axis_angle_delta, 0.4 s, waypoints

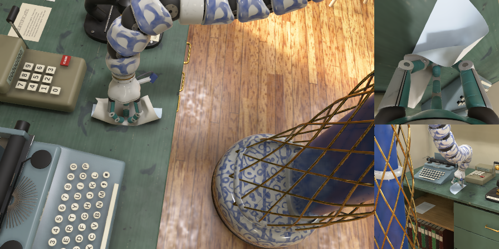R 697 55 803, -5 31 -95, -15 94 32, 13, tips 0 -15 146, 13 8 146, -12 7 146. Camera 575 457 1664, -6 -43 -90, -99 -11 12

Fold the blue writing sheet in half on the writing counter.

position: -0.1 1.0 -0.2; rotation: -0.98 -0.17 -0.01 14.6; gripper: 1.5; thumb: 0.0 0.0 0.0; index: 0.1 0.1 0.0; middle: -0.1 0.1 0.0
